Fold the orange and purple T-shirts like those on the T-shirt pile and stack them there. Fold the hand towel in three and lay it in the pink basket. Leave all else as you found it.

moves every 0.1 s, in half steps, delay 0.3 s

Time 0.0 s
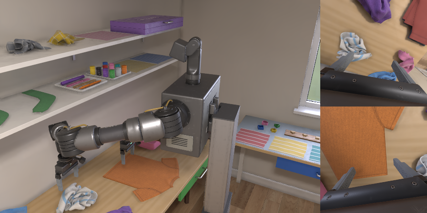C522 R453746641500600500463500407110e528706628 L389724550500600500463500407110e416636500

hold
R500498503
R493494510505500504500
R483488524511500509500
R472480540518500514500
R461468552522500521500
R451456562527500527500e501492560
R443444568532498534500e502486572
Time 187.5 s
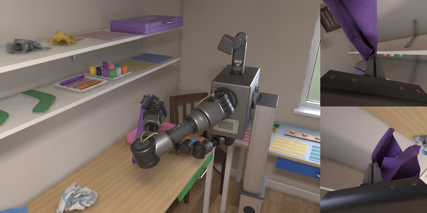C522 R492714644410508543472564429003e603708650 L483639627469509595416450478004e487647499

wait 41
R500488510505496497500 L495504496499498498500
R501476522511492492500 L491508491496498498500
R501464536518486487500 L486512488492498499500
R504458544521482485500 L484512484490498500500
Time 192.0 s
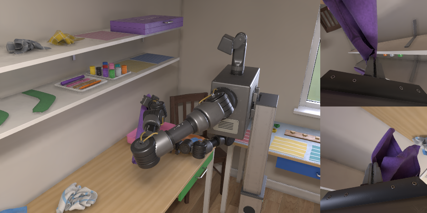C522 R492714644410508543472564429003e603708651 L483639627469509595416450478004e487647499

R504454547522480482500 L479516481489498498500
R504452544522478482500 L479518478489498498500
R506452543523478484500e495492587 L479516478489498498500
R506452543524480483500 L479516478489498498500
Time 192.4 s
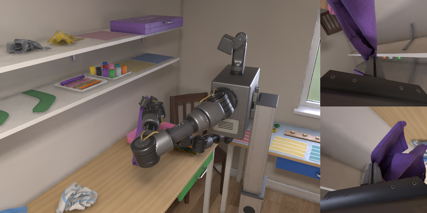C522 R492707652407512535486575435003e605709665 L480641624468514594416450479004e488642495

R506452543524480483500 L478516479489498498500
R504450544523480484500 L476518480489498498500
R506446543523480484500 L476520483487498499500
R505440541523480484500 L476522483487498499500
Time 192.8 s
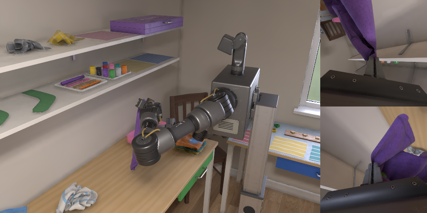C522 R493697661405520523505585448003e604707682 L475645619467522592416449482004e489638492

R501438543522480482500 L476524483486498498500e498478494
R499442543522480482500 L474526484486498498500
R500454534518484487500 L478520486489498498500
R499468523511488492500 L484516492492498499500
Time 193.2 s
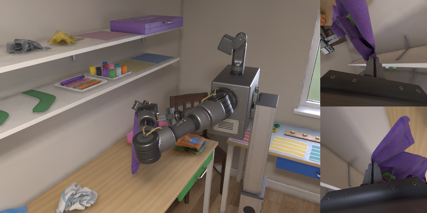C522 R494684670405529512524591466003e600702698 L470650615466532589415449486004e489634490

R500472514510490493500e473404617 L490510493494498499500
R500470507508490494500e460366634 L491510491494498499500
R502476506507490493500e454328636 L489510491494500499500
R501480504507490493500e444306618 L488510494494500499500
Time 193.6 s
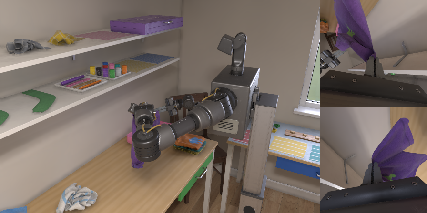C522 R494677676406535507533592478003e594687720 L466653613466537586415449488004e489632490

R505486514507492493500e446300590 L488508494494500499500
R508490514507494493500e446316558 L490508493
R507488517506494491500e452334532 L490506493496498501500
R506486515506492491500e463366514 L490508493494498499500
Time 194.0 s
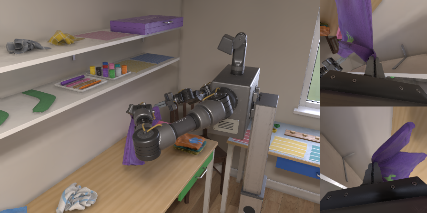C522 R493671677407538504537592486003e584652743 L464655612466541585415449490004e489631490

R503486518507492490500e471392504 L491506494
R502484520509492489500e479410498 L491510494494500499500
R502474523512492489500e487416499 L487510492493500500500
R503480518509494491500e496440501 L488508494494498499500
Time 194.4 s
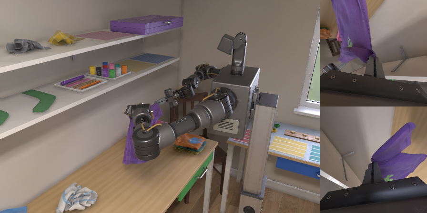C522 R494667681409541502541591492003e577626747 L462657610465544583414449491004e488631490

R501492509e498470501
Re497490500 L502500499
hold
hold
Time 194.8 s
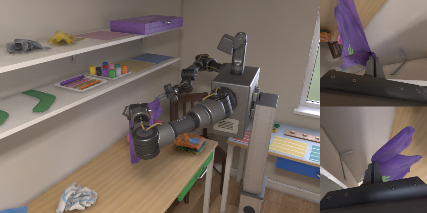C522 R495663684412547500547588500003e576614747 L460659609465547581414449492004e488630490

hold
hold
hold
hold
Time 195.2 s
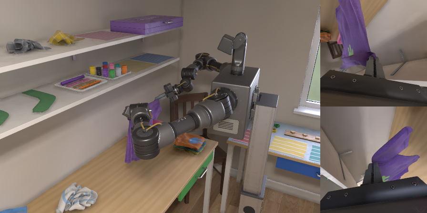C522 R495663685412547500547588500003e575614747 L460659609465547581414449492004e488630490

hold
hold
hold
hold
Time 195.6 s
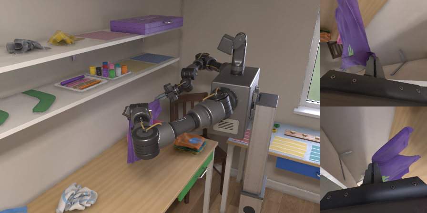C522 R495663685412547500547588500003e575614747 L460659609465547581414449492004e488630490

hold
hold
hold
hold
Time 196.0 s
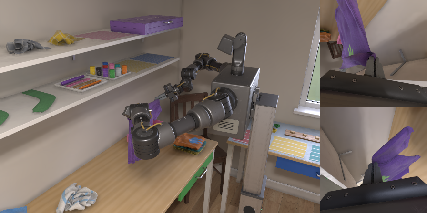C522 R495663685412547500547588500003e575614747 L460659609465547581414449492004e488630490

hold
hold
hold
hold
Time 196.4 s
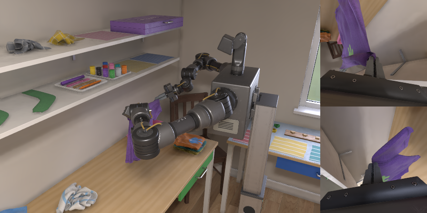C522 R495663685412547500547588500003e575614747 L460659609465547581414449492004e488630490

hold
hold
hold
hold
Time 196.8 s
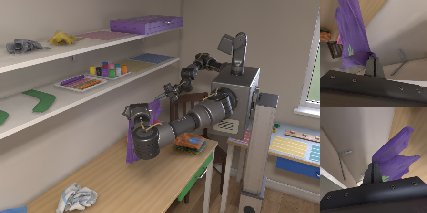C522 R495663685412547500547588500003e575614747 L460659609465547581414449492004e488630490

hold
R491502504501500502500 L486508505
R476506512 L468520510
R462512519501502504500 L451534518501500502500
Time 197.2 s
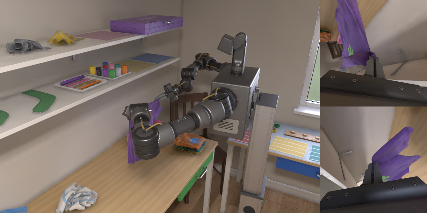C522 R495663685412547500547588500003e575614747 L460659609465547581414449492004e488630490

R451512525500502507500 L441542525504500502500
R444514525500502510500 L436548524504500502500
R443512523500502510500e508550497 L436546524504500502500
R446516524501504509500e498540494 L436544524504500502500
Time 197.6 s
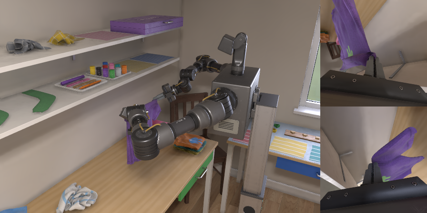C522 R489665687411545501545589500003e578622748 L453663612465546582414449492004e487635494

R446514524501502509500e493532490 L435544526
R443516523501502509500 L437544525504498502500
R443514523500502510500 L437542525504498502500
R443514526500502510500 L437540525504498502500
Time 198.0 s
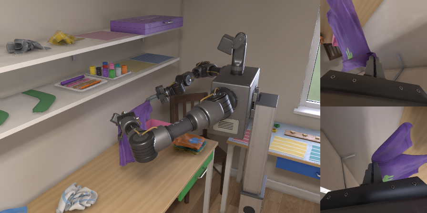C522 R478668692409540503540592499003e578631747 L440673617465543583415448491004e484641501

R441512527500502510500 L436538528504500502500e485518552
R438512530501502509500 L439532531505500504500e485516555
R436512531500500507500 L438526534505498504500e486516559
R433512533500500507500 L436528534507498503500e488520565
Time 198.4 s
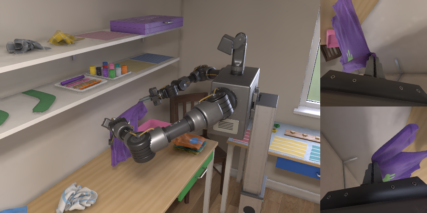C522 R466671697406535504535594498003e574636744 L427682623465541584415448490004e482647511

R434510535501500509500 L431528534508498504500e489516571
R436512538501500509500 L431528534508498504500e489514581
R439512538500500507500 L434526535507498503500e491512590
R448510534500500507500 L445520529504498502500
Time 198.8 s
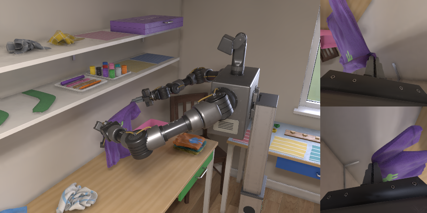C522 R452674703405530505530595498003e568639740 L414688630464536586416447487004e479650524

R460506526 L459516522502498503500
R479502515 L477508509
R493498505500502503500
hold
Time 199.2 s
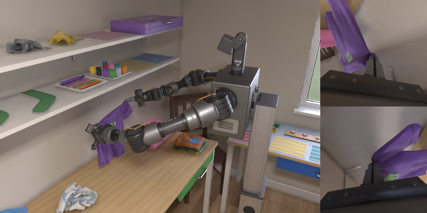C522 R440677710403525505525597499003e563642735 L401693636463532587417446485004e477652541

L502498499
hold
R501504502 L500506500
R506522498500500497500 L504522495499500498500
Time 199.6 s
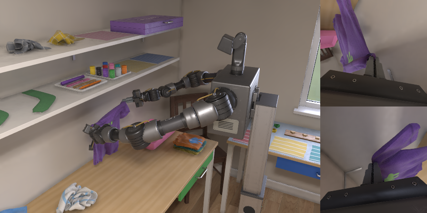C522 R439677711403524505524597499003e562642734 L400693637463531587418445484004e477652543

R515542494 L513540491496500498500
R526560489500500493500e509522499 L526562484494500499500
R537570483499500491500e513522501 L535572480493500497500
R545568478500500490500 L543574474492498496500
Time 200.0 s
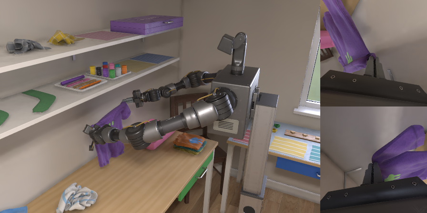C522 R440681711403526505526597499003e563644734 L401698637463532587417446485004e478654543

R550562474499500488500 L547568474490498497500
R554560469499500488500 L555566471490500497500
R557558467501500487500 L560564470489500495500
R557562467501500487500 L560566467489500495500
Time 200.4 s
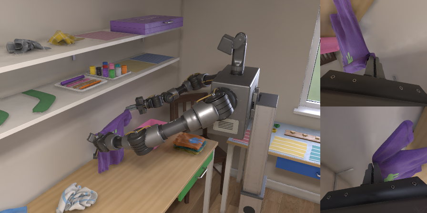C522 R447694707405532505532595499003e566649734 L408711633463537585416447487004e482660537

R556562468498500487500 L559564465490500497500
R557566469498500487500e514520500 L557566462490500497500
R558566471500500486500 L554564462489500495500
R558566471500500486500 L554564466489500495500
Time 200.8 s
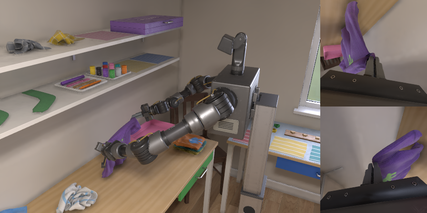C522 R458706701408540505540592498003e570654735 L419724627465544583415448491004e486666529

R558566471500500486500 L554562469489500495500e517514476
R558566471500500486500 L555560471489500495500
R558564471500500486500 L552556470487500495500
R557564467500500486500 L553558467487500495500
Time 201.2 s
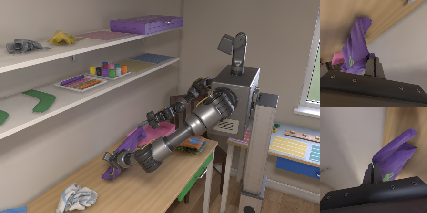C522 R471721694413550505550587497003e573659734 L432739619466551579413451495004e491670522

R558564468500500486500 L551558468489500495500
R558562468500500486500e510524490 L552558470489500495500
R561560472500500486500e510522490 L552558473489500495500
R560558470500500486500e509522489 L550556474489500495500
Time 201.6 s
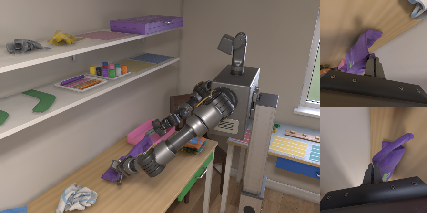C522 R481733688418557504557582497003e576665732 L442749614468558575412453499004e494674518

R560560470498500484500 L550556474489500495500
R560562467498500484500 L549550475489500495500
R563562468500500486500 L549548475489500495500
R564560469501500484500 L545544478489500495500
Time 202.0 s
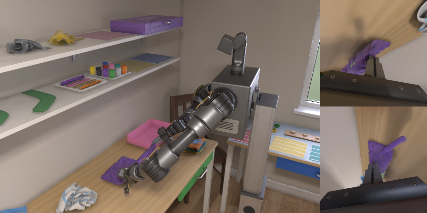C522 R493745682424565504565576497003e578670729 L452761608470564571410456502004e499677516

R565558471500500483500 L543542477489500495500
R564560472500500483500 L539536482490500497500
R561558472498500484500e509524481 L536530484490500497500
R550546474500500486500 L528520488
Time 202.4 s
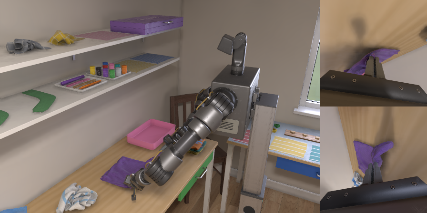C522 R506758675432573504573568496003e582676726 L462770603472570566409459505004e502680515

R536532482499500488500 L521512488494500499500
R520518491 L511506492e499496498
Le494494502
hold
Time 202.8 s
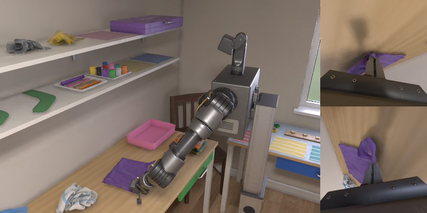C522 R517768670440580503580560496003e583681722 L469776600474573562408461507004e505682513

hold
hold
hold
R510512490501500494500 L503504493499500498500
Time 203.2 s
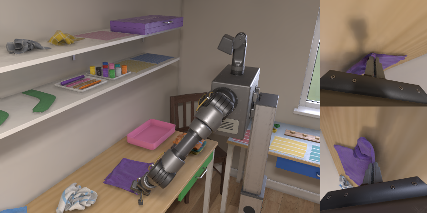C522 R519770669441581503581559496003e584681722 L469776600474574562408461507004e504681514

R519526482499500488500 L504506488496500498515
R524536478498500484500 L506508484496500498507
R522534479500500483500 L504502482494500499527
R518526484500500486500 L503492480493500497500
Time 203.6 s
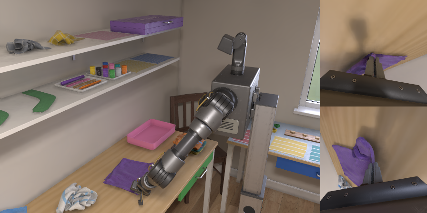C522 R520772667444583503583556496003e584682720 L470777599474575561408462508004e504681513

R512514489499500491500 L502476486492500496522
R505506494499500496500 L505460487485500493500
R504502495 L506448488479500491500
L509436496475502489500
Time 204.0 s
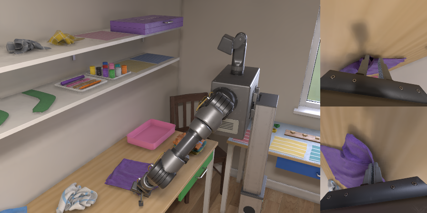C522 R524778664452588503588548495003e584685717 L470775595476578558407464509034e503679510

L517432503475508489500
L524434510476512490500
L529438514476514490500
R500500500 L533438518476516490500e452462549
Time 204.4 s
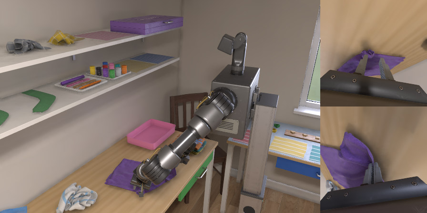C522 R524778663453588503588547495003e584685717 L473763594482587545405472516034e496670509

L534434520475518489500
L534436520475518489500
L535436522476516490500
L538438522474516491500
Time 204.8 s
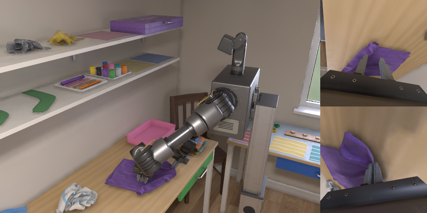C522 R525778663453588503588547496003e584686717 L479750597492595531406482530034e487663517

L538438519474516491500e462452588
L532448514479514491500e465444579
L524460510483510493500e472446564
L513478505e485468540
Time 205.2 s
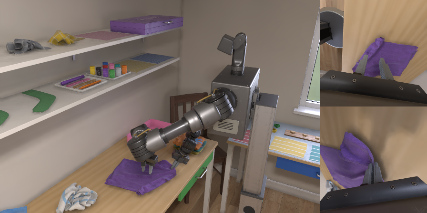C522 R524778664453588503588547495003e584686717 L486738601500599516410493542034e479655532

L504490502496502498500
hold
hold
hold
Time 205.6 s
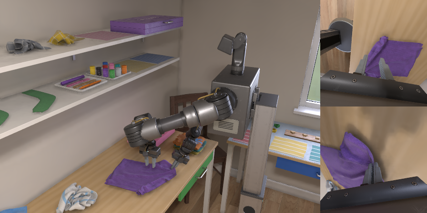C522 R524778664453588503588547495003e584686717 L489732602504600508411500547034e476648540

hold
hold
L504500502
hold
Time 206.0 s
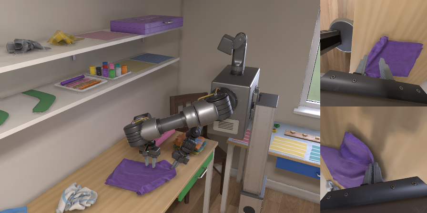C522 R524778664453588503588547495003e584685717 L489732602504600508412500547034e476648540

hold
hold
L504516509500506500500e499498516
L509534520500512500503e500500532
L514554530500518503500e506516540
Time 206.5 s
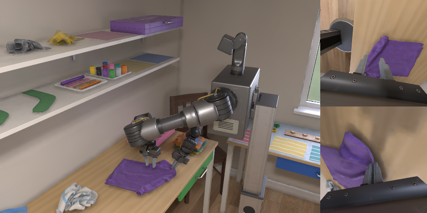C522 R524778664453588503588547495003e584685717 L490732602504600508412500547034e476648540

L516566533500520503500
L519572533500522503495
L519572533500524503494
L519574530500524503500
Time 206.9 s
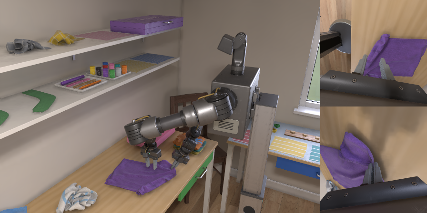C522 R524778664453588503588547495003e584685717 L492740607504600507416499555037e477651548

L518576529501522502500
L512574524501516502500
L507576517501508502500
L503578508
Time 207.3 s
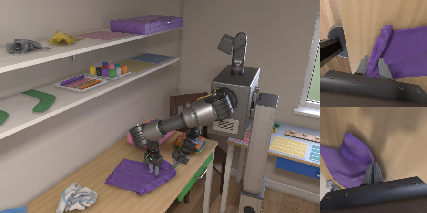C522 R524778664453588503588547495003e584685717 L495756613504600506426499568031e482660557

L503578500501500502500
L503566498e525530514
L500552497
L500528500
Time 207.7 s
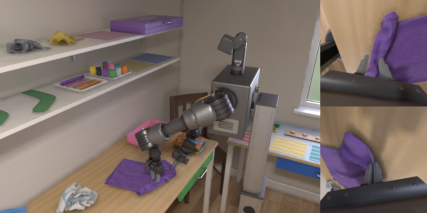C522 R524778664453588503588547495003e584685717 L497772616504600506430499572031e489669562

hold
hold
hold
hold
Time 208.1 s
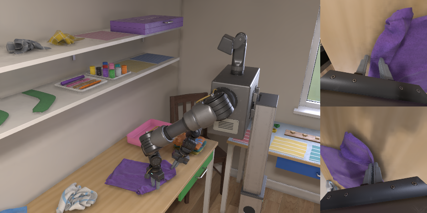C522 R524778664453588503588547495003e584685717 L497781616503600506430498572031e492672564

hold
hold
L499500498
hold
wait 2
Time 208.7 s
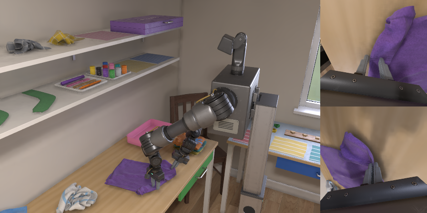C522 R524778664453588503588547495003e584685717 L497781616503600506430498572031e492672564

hold
L500502500
L500504500
L502506499
L500506500
L500506500
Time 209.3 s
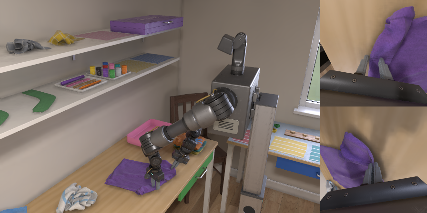C522 R524778664453588503588547495003e584685717 L497781616503600506430498572031e492672564

L500504500500500500493
L498504501
L497504502499500498488
L498504504
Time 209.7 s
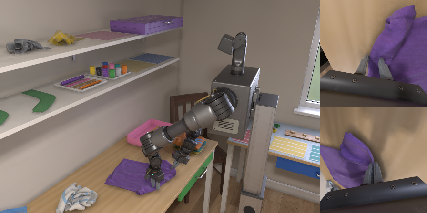C522 R525778664453588503588547495003e584685717 L497781616503600506430497572031e492673564

L498504504500500500494
L498504504
L497502502500500500496
L495504503
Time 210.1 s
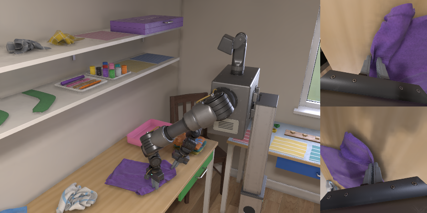C522 R525778664453588503588547495003e584685717 L496782617503600506430498572012e492673565

L495504503500500500495
L496504505
L495504503
hold
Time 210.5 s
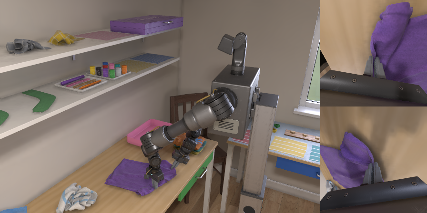C522 R524778663453588503588547495003e584685717 L496782617503600507430498572003e492673565

hold
L498504501
hold
hold
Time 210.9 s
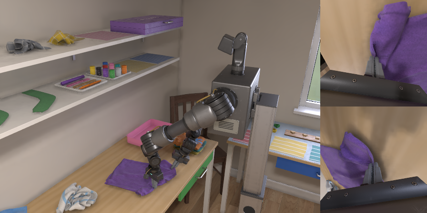C522 R525778663453588503588547495003e584685717 L495782618503600506430498572002e493673566

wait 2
R497488502 L497490502503502505500
R491476504500500497500 L495474503511504512500
R486460508499500496500 L491458501517506520500
R481452508499500496500 L492448499522508524500
R481446511499500496500e488480518 L492440499523508525500
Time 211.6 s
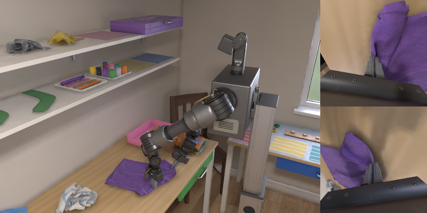C522 R524776664454588503588547496003e584685718 L495780618499600509432493573002e491672563

R481446511499500496500 L490434500524508527500
R479444515 L486432505521508527500
R476442517 L480430509522508524500e479468456
R466436522501500504500 L470426516518506519500
